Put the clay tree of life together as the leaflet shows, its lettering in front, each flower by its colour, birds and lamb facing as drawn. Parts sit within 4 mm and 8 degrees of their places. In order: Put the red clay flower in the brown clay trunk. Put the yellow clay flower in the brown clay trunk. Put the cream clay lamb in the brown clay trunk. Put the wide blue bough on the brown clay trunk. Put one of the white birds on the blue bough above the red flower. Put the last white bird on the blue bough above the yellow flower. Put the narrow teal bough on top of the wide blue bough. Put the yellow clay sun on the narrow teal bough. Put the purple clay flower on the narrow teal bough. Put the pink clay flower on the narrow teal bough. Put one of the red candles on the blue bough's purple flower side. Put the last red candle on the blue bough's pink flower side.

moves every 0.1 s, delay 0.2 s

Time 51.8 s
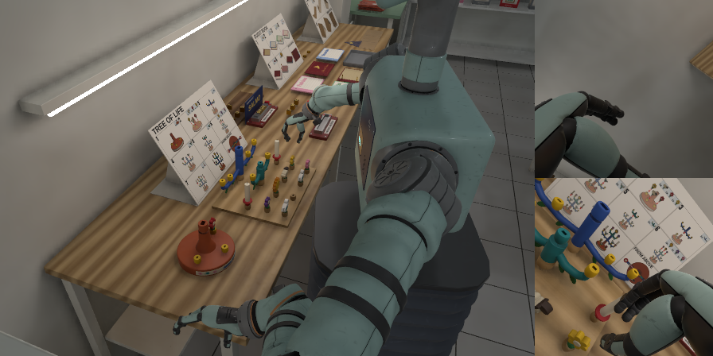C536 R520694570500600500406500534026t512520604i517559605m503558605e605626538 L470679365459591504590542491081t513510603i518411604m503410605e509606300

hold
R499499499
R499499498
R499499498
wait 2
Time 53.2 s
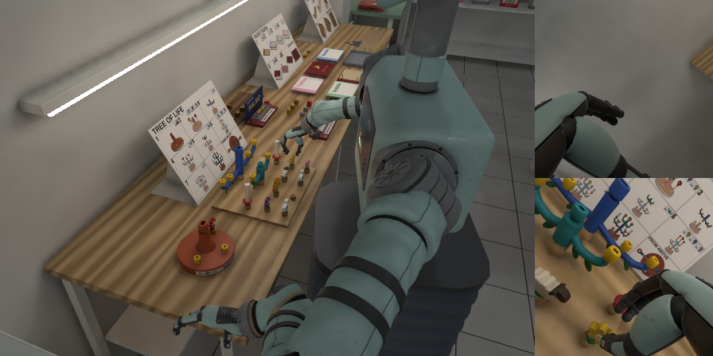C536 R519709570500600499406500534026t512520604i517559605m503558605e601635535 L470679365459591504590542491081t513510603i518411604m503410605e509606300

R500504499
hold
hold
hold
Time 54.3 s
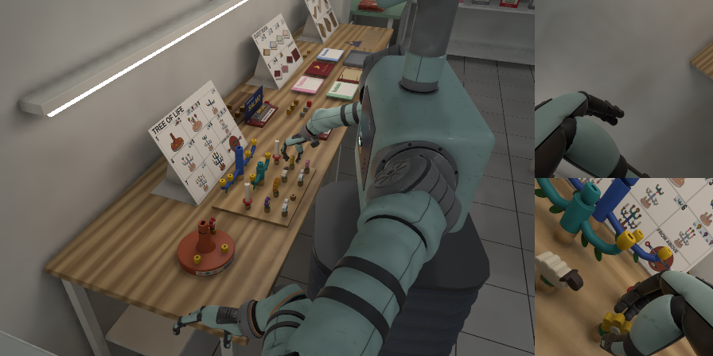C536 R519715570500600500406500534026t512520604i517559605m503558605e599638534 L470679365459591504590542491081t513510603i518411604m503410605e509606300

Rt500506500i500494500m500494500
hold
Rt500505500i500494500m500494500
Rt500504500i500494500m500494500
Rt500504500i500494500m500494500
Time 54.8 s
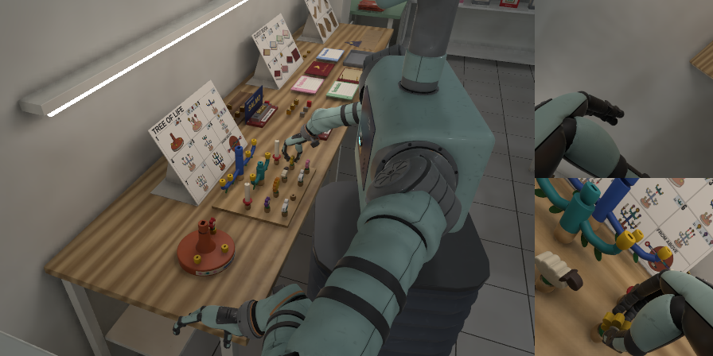C536 R519715570500600500406500534015t512525605i517553606m503553606e599637534 L470679365459591504590542491081t513510603i518411604m503410605e509606300

Ri500494500m500494500
Rt500504499i500497499m501498499
Rt501510497i500495498m501498498
Rt502515495i500493496m501497497
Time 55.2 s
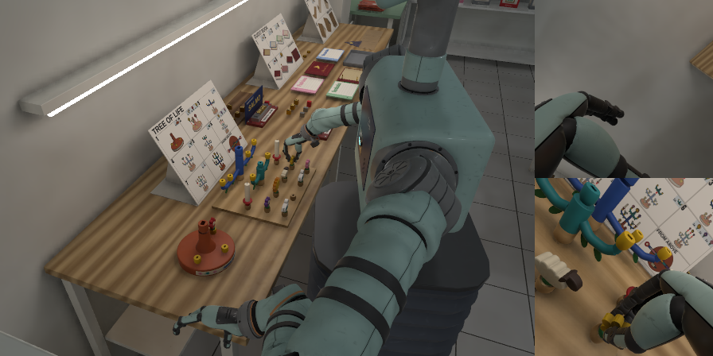C536 R519715570500600500406500534009t512527605i517548606m503548607e599637534 L470679365459591504590542491081t513510603i518411604m503410605e509606300

Ri500492497m500496498
R500496500t501515495i499490496m500494497
R500493500t501514495
R500489499
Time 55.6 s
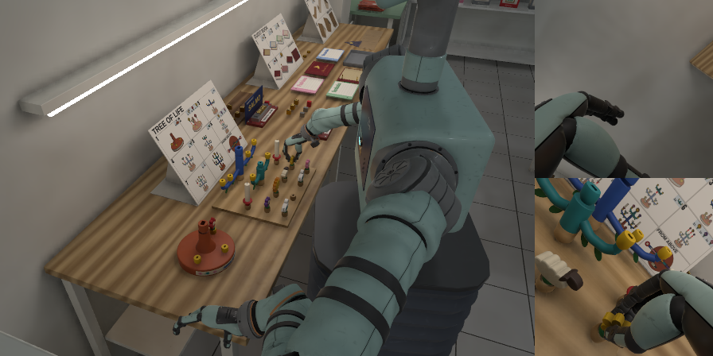C536 R519715570500600500406500534007t513529604i518548605m504549605e599637534 L470679365459591504590542491081t513510603i518411604m503410605e509606300

R500487499m500494498
R500486499
R500487500
R500492500
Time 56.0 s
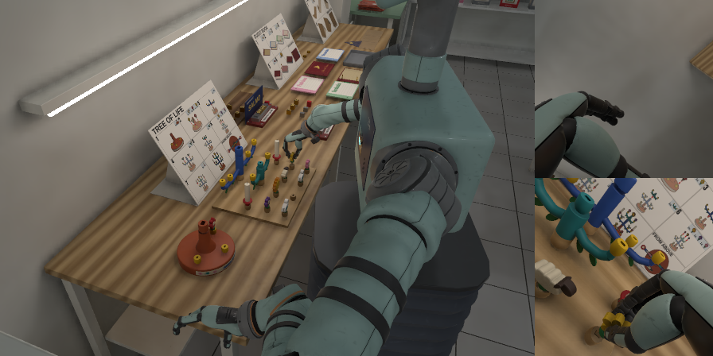C536 R519711570500600500406500534007t513529604i517548605m503548605e600636535 L470679365459591504590542491081t513510603i518411604m503410605e509606300

hold
hold
R497488495e503500498
R493476489500499500500
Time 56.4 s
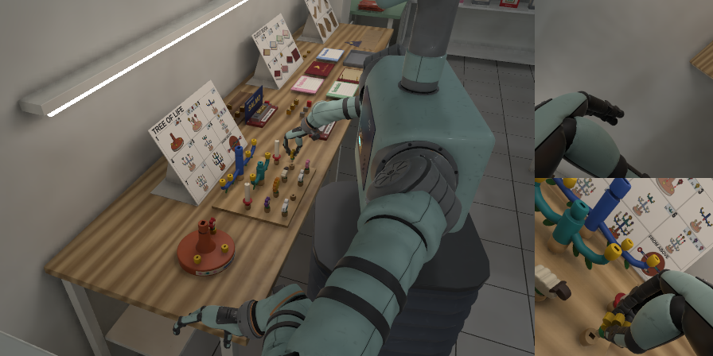C536 R519708570500600500406500534007t513529604i517548605m503548606e601634535 L470679365459591504590542491081t513510603i518411604m503410605e509606300

R490467483500499499500
R487460478499499499500
R484457473498499499500
R480458470497499498500
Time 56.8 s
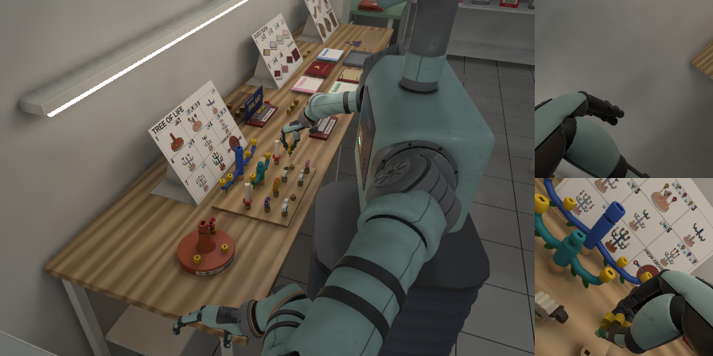C536 R516697564500600500406501533007t513529604i517548605m503548606e603632535 L470679365459591504590542491081t513510603i518411604m503410605e509606300

R478460468496499498500
R476464465496498497500
R473469462496498497500e475494517
R471474459495499497500e468498516
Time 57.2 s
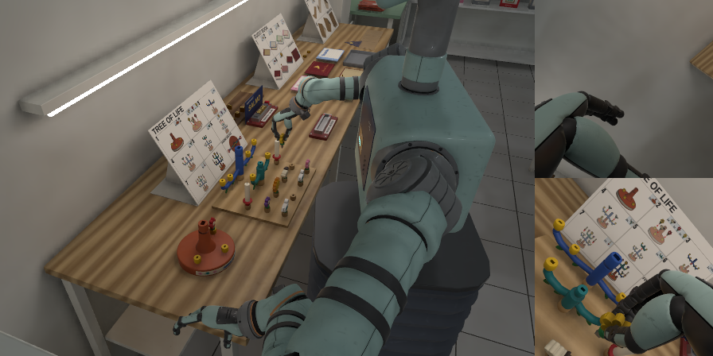C536 R507680551503600496405504532007t513529604i517548605m503548606e602626540 L470679365459591504590542491081t513510603i518411604m503410605e509606300

R470480457495499497500
R469485455496499497500
R470490454496499498500
R470493454496499499500e453514502
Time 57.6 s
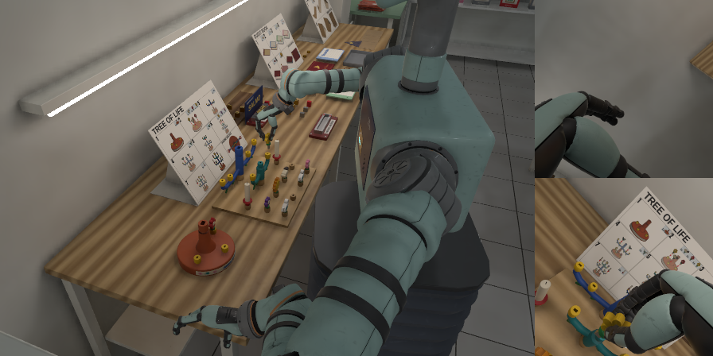C536 R495670532508599490405511530007t513529604i517548605m503548606e588625547 L470679365459591504590542491081t513510603i518411604m503410605e509605300

R471494452497498499500e451519496
R472495452e450520491
R473497451e450521486
R474499451500499501500e452522480
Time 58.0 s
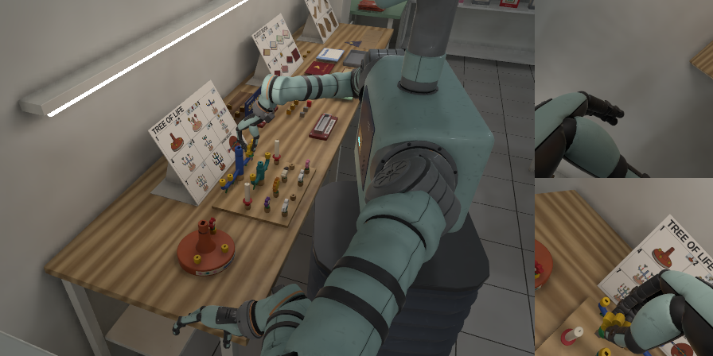C536 R482668511511599487405514528007t513529604i517548605m503548606e567630548 L469679365459591504591542491081t513510603i518411604m503410605e509606300

R475500451501498502500
R476500450501498502500
R477502450502498503500
R478503450503498503500
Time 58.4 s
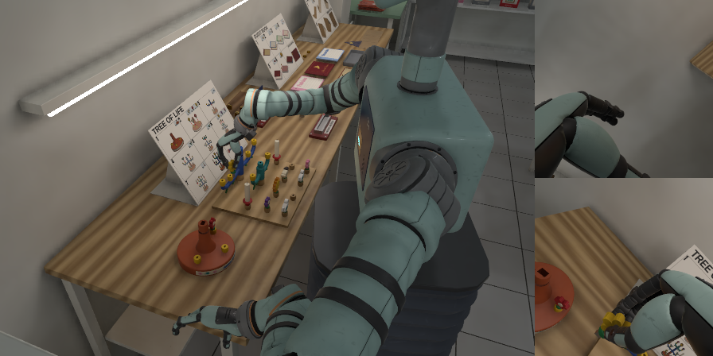C536 R471668490510599488404513526007t513529604i517548605m503548606e545639539 L469679365459591504591542491081t513510603i518411604m503410605e509606300

R479506450503498503500
R479510451503498504500
R479516455503498504500
R480524458503498504500
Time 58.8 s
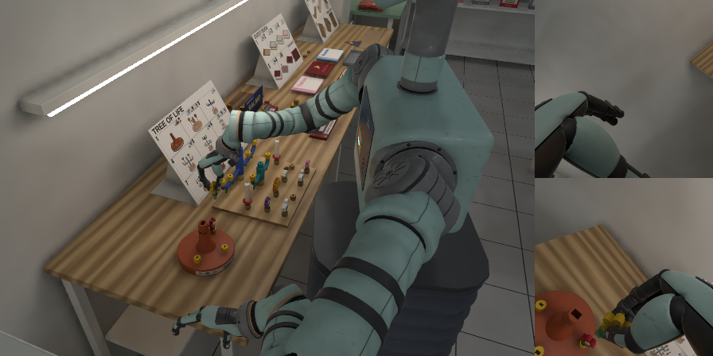C536 R460671467506600493403508524007t513529604i517548605m503548606e527646523 L469679365459591504591542491081t513510603i518411604m503410605e509606300

R482534467503499504500
R486542477503499503500
R491544489502498502500e496501490
R495543499501498502500e500501498
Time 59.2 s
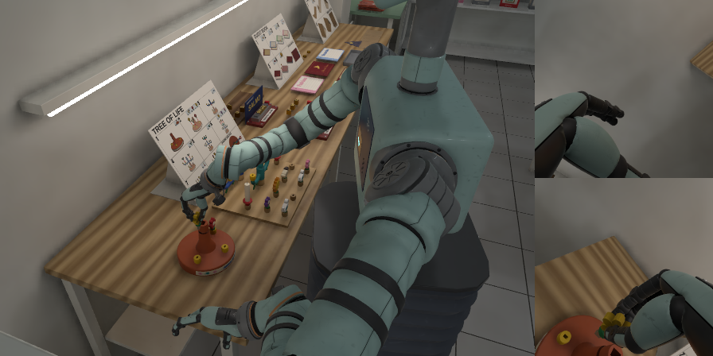C536 R451684450502600499403502522007t513529604i517548605m503548606e518649507 L469679364459591504591542491081t513510603i518411604m503410605e509606300

R498534505e503502501
R501524507e504502502
R502512505
hold
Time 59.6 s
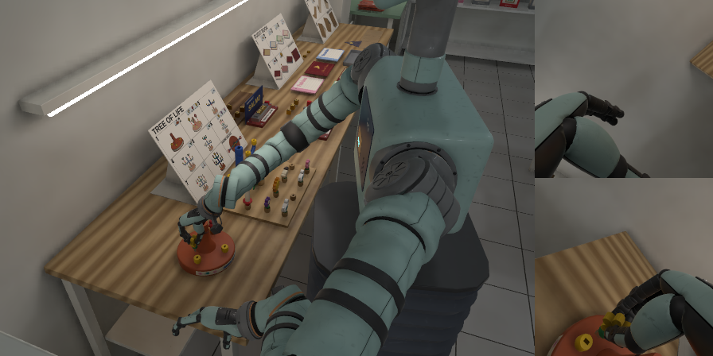C536 R449701449500600502402500520007t513529604i517548605m503548606e517650503 L469679365459591504591542491081t513510603i518411604m503410605e509606300

R501500502
hold
hold
R502503501500500501500
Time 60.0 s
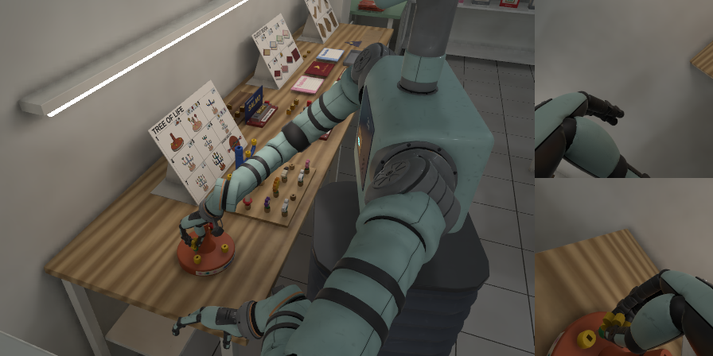C536 R449703450500600501402500520007t513529604i517548605m503548606e518650503 L469679364459591504591542491081t513510603i518411604m503410605e509605300

R502507501500500502500
R501507501
R501505501500500501500
R501504500
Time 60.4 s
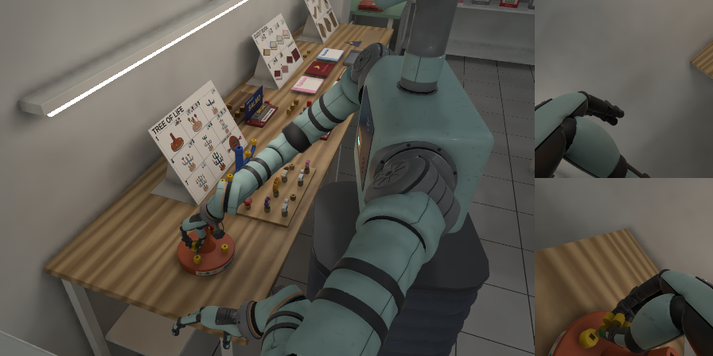C536 R449706450498600501402498520007t513529604i517548605m503548606e519651503 L469679365459591504591542491081t513510603i518411604m503410605e509605300

R501504501
R501503501
R501502501
R501501501
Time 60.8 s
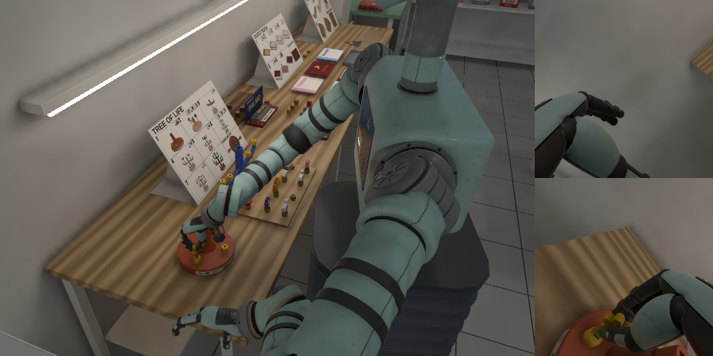C536 R449708450498600501402497520007t513529604i517548605m503548606e519651502 L469679365459591504591542491081t513510603i518411604m503410605e509605300

hold
hold
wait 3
R502499502
hold
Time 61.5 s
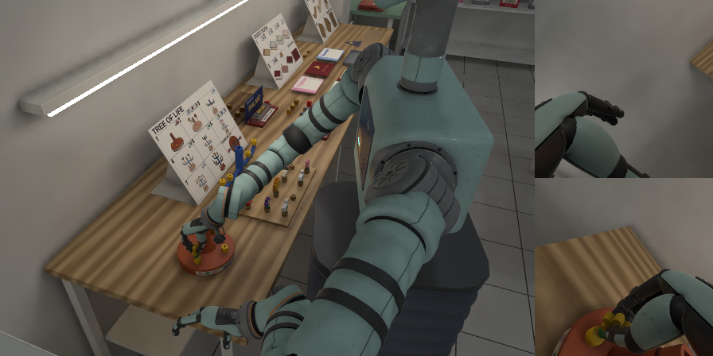C536 R449709450498600501402497520007t513529604i517548605m503548606e519652502 L469679365459591504591542491081t513510603i518411604m503410605e509605300

hold
hold
R501501500
R501504500
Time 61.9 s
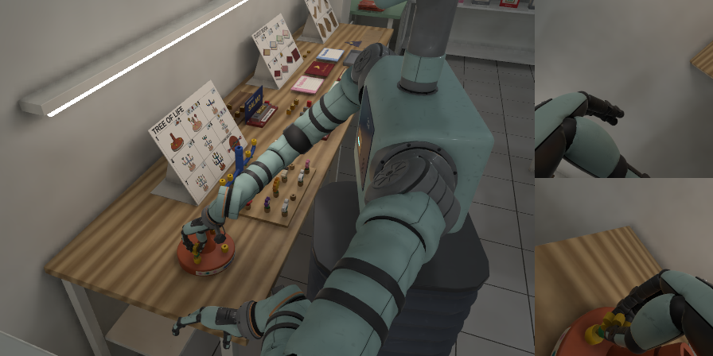C536 R449709450498600501402497520007t513529604i517548605m503548606e519652503 L469679365459591504591542491081t513510603i518411604m503410605e509605300

R501505501
R501504501
hold
hold
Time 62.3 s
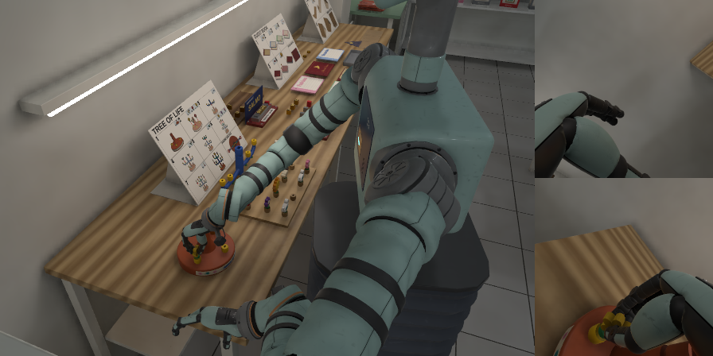C536 R449711450498600501402497520007t513529604i517548605m503548606e519652502 L469679365459591504591542491081t513510603i518411604m503410605e509605300

Rt500510497i500493498m500495498
Rt500504499i500498499m500498499
Rt500499500i500501500m500501500
Rt500499500i500501500
Rt500498500i500502500m500502500
Rt500498500i500502500m500503500
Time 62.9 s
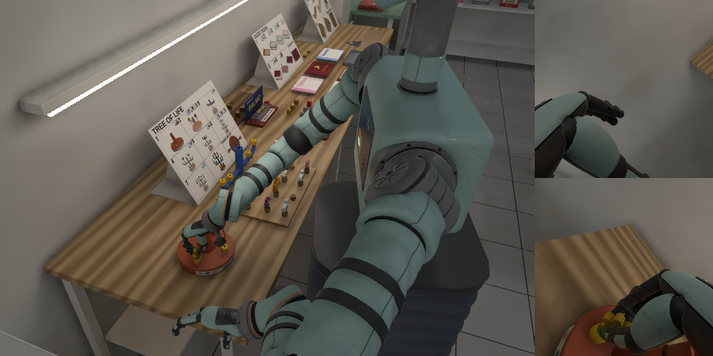C536 R449712450498600501402497520010t513527605i517550606m503549606e519652502 L469679365459591504591542491081t513510603i518411604m503410605e509605300

Rt500494500i500506500m500507500
Rt500491500i500510500m500510500
Rt500493500
hold
Rt500499500
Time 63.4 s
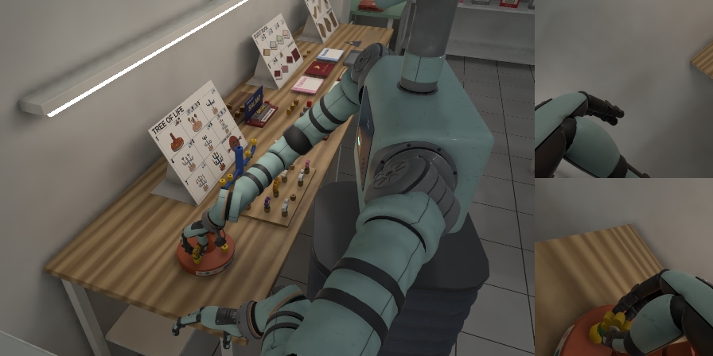C536 R449712450498600501402497520022t513522605i518556606m503556606e520652502 L469679365459591504591542491081t513510603i518411604m503410605e509605300

hold
hold
R501495501
R501491501
R501487501
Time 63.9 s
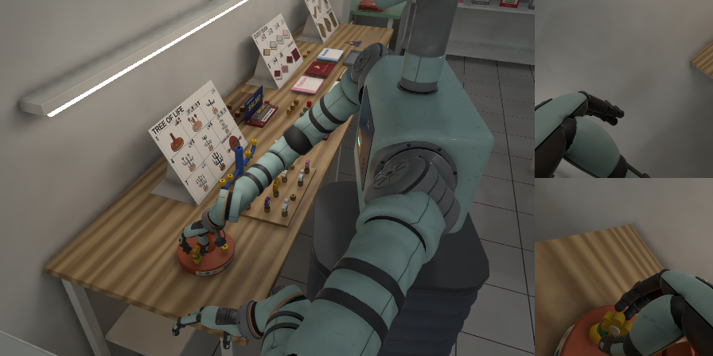C536 R449712450498600501402497520030t512518605i518561606m503561606e519652502 L469679365459591504591542491081t513510603i518411604m503410605e509605300

R501482501e497496505
R503475502501495500500e497493512
R506467504501490500500e498490520
R508458507500486499500e497485527
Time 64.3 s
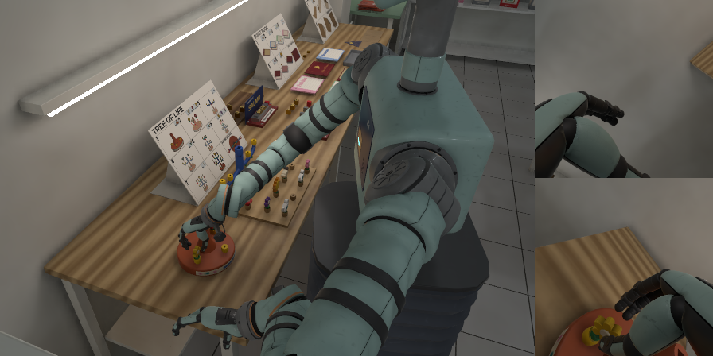C536 R449706450498600501402497520030t512518605i518561606m503561606e519651503 L469679365459591504591542491081t513510603i518411604m503410605e509605300

R510451509500483498500e496479532
R511449511501481498500e495474532
R511452512501481498500e495471531
R511455513500481497500
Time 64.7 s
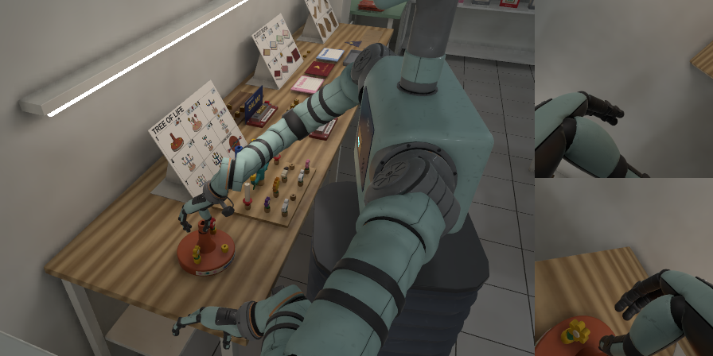C536 R452689453498600502400498500030t512518605i518561606m503561606e518645515 L469679365459591504591542491081t513510603i518411604m503410605e509606300

R511458515500481497500
R512461517501481497500
R512464518500482497500
R512469520500482496500
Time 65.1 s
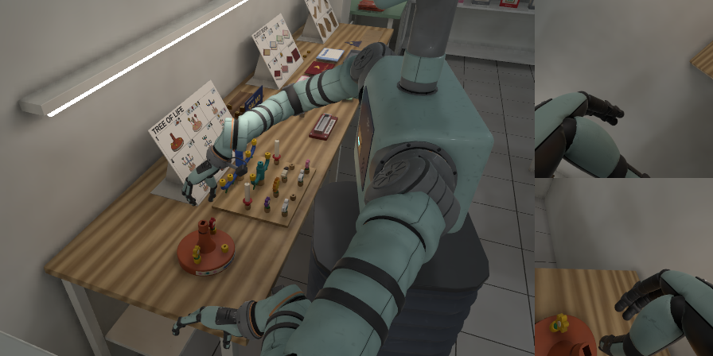C536 R457670458500600503404501472030t512518605i518561606m503561606e517632528 L469679365459591504591542491081t513510603i518411604m503410605e509606300

R513474522500481496500
R514479524500481497500
R514483526499481497500
R514487527499481497500
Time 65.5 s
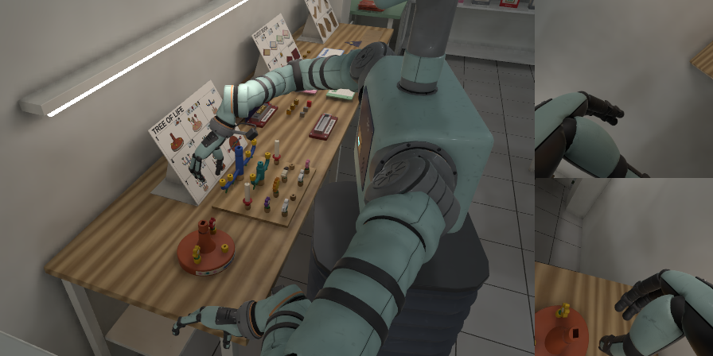C536 R462656467503600504416505446030t512518605i518561606m503561606e520619539 L469679365459591504591542491081t513510603i518411604m503410605e509606300

R514490528499482497500
R514493528499482497500
R514495527499481497500
R514498528499481498500e517496507
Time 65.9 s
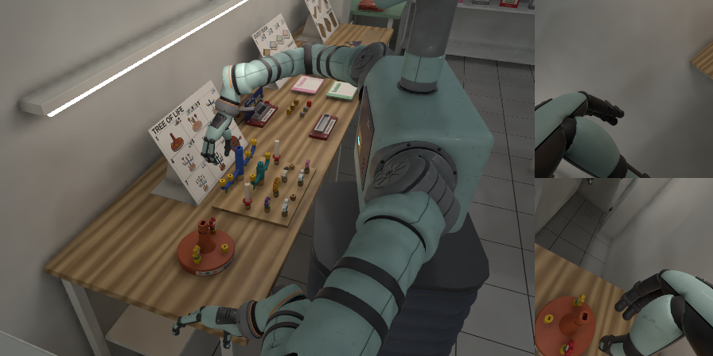C536 R468651479506600505435507424030t512518605i518561606m503561606e530610548 L469679365459591504591542491081t513510603i518411604m503410605e509606300

R514500528498481498500
R514502527498481498500
R514504527499482499500
R513506527499482499500
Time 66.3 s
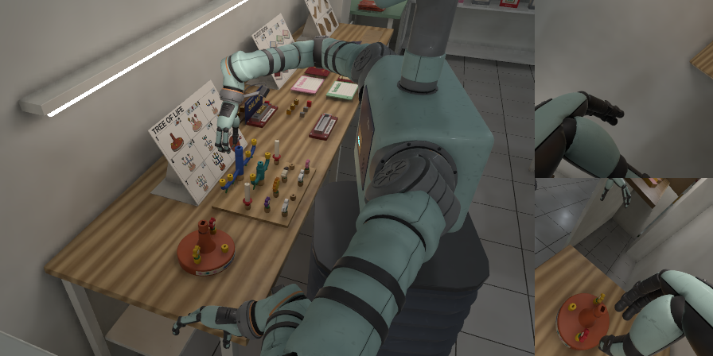C536 R473650491507600505460507409030t512518605i518561606m503561606e538607552 L469679365459591504591542491081t513510603i518411604m503410605e509605300

R513507527498481499500
R513509526498481500500
R513511526498482500500
R514512526499482500500
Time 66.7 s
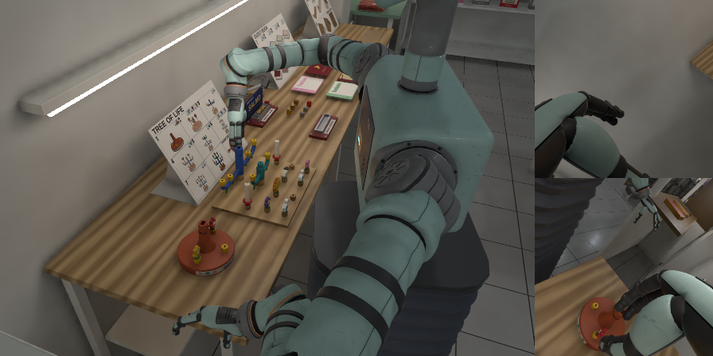C536 R479653503507600504487505401030t512518605i518561606m503561606e542606553 L469679365459591504591542491081t513510603i518411604m503410605e509605300

R515514525499481500500
R515515525499481501500
R516517524499481501500
R517518524499481501500
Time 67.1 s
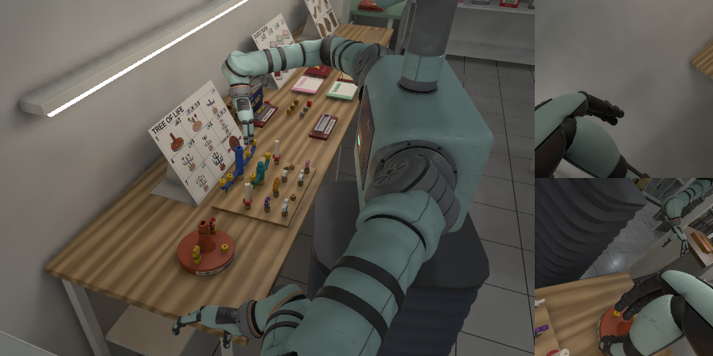C536 R484658514505600502516501401030t512518605i518561606m503561606e545608554 L469679365459591504591542491081t513510603i518411604m503410605e509605300

R518518523499482500500
R518519523500482500500
R518520523500481501500
R519521522500481501500
